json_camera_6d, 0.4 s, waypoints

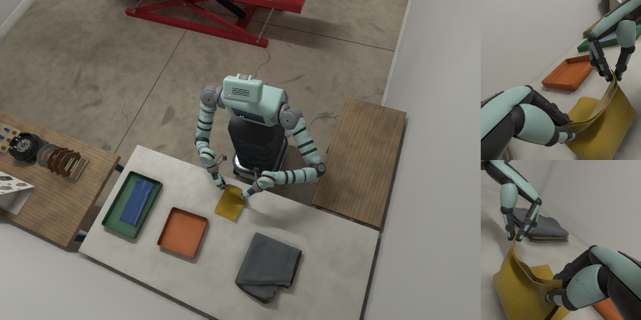R -87 147 1522, 42 50 76, 3 82 -57, 0, tips 13 30 105, 18 41 105, 6 41 106. L 20 188 1492, -22 25 94, 73 -60 33, 0, tips 13 -31 106, 19 -42 105, 3 -43 106. Base. Camera 1580, -10 -36 -93
{"right": {"position": [-0.087, 0.147, 1.522], "rotation": [0.909, -0.256, -0.328, 0.028, 0.825, -0.565], "gripper": 0.000, "thumb": [0.013, 0.030, 0.105], "index": [0.018, 0.041, 0.105], "middle": [0.006, 0.041, 0.106]}, "left": {"position": [0.020, 0.188, 1.492], "rotation": [-0.646, -0.762, 0.051, 0.731, -0.598, 0.329], "gripper": 0.000, "thumb": [0.013, -0.031, 0.106], "index": [0.019, -0.042, 0.105], "middle": [0.003, -0.043, 0.106]}, "base": [0.000, 0.000, 0.000]}

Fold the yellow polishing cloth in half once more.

{"right": {"position": [-0.097, 0.169, 1.520], "rotation": [0.899, -0.234, -0.369, 0.015, 0.861, -0.509], "gripper": 0.000, "thumb": [0.015, 0.051, 0.096], "index": [0.016, 0.027, 0.098], "middle": [0.004, 0.035, 0.102]}, "left": {"position": [0.007, 0.211, 1.488], "rotation": [-0.644, -0.765, 0.016, 0.740, -0.618, 0.267], "gripper": 0.000, "thumb": [0.015, -0.056, 0.096], "index": [0.015, -0.026, 0.099], "middle": [0.004, -0.034, 0.102]}, "base": [0.000, 0.000, 0.000]}
